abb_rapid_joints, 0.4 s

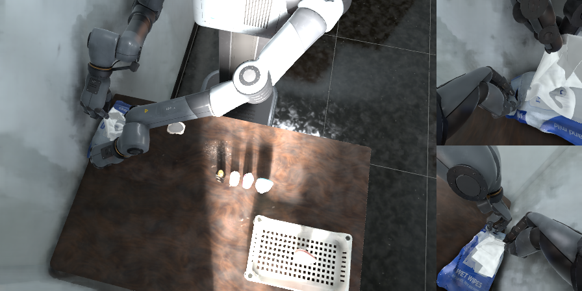R joints -17 25 4 144 11 -83 18, 428 -349 120, 10 -9 -99, 98 -14 11, 0, tips 14 41 123, 24 52 125, 6 49 126, -13 48 121. L joints 78 -11 -87 45 79 -27 17, 535 -335 19, -7 -18 -98, -49 86 -12, 12, tips 17 -33 123, 25 -61 125, 6 -61 125, -13 -40 67. Torso joints 614. Camera 762 92 1019, -33 -8 -94, -23 97 0
T_ROB_R: MoveAbsJ [-17.5,24.8,4.1,143.6,11.3,-83.4,18.2], vmax, fine, tool0;
T_ROB_R: g_MoveTo 0.0;
T_ROB_R: Set_thumb [14.1,41.1,123.3];
T_ROB_R: Set_index [23.9,51.6,125.3];
T_ROB_R: Set_middle [5.6,48.8,125.6];
T_ROB_R: Set_ring [-12.6,47.9,120.7];
T_ROB_L: MoveAbsJ [78.3,-10.7,-87.4,45.3,78.9,-27.4,16.8], vmax, fine, tool0;
T_ROB_L: g_MoveTo 11.9;
T_ROB_L: Set_thumb [16.5,-32.5,122.8];
T_ROB_L: Set_index [24.8,-61.0,124.9];
T_ROB_L: Set_middle [5.6,-60.9,124.9];
T_ROB_L: Set_ring [-13.1,-40.5,66.6];
Set_torso [614.5];

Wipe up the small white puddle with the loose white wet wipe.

T_ROB_R: MoveAbsJ [-17.6,24.7,4.1,143.7,11.2,-83.5,18.2], vmax, fine, tool0;
T_ROB_R: Set_thumb [19.1,62.3,114.6];
T_ROB_R: Set_index [22.8,36.9,119.1];
T_ROB_R: Set_middle [5.6,41.7,121.9];
T_ROB_R: Set_ring [-13.0,47.8,120.7];
T_ROB_L: MoveAbsJ [78.2,-10.8,-87.3,45.2,78.8,-27.5,16.7], vmax, fine, tool0;
T_ROB_L: g_MoveTo 13.5;
T_ROB_L: Set_thumb [14.9,-31.3,123.9];
T_ROB_L: Set_index [24.3,-61.1,124.6];
T_ROB_L: Set_middle [5.6,-61.3,124.4];
T_ROB_L: Set_ring [-13.2,-40.4,66.7];
